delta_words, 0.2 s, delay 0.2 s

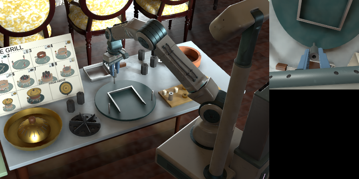R -64 1174 1569, 0 100 0, -71 0 -71, 21. Base. Camera 1259, 2 63 77, 100 -3 0

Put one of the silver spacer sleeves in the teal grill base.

R down 25 close 5
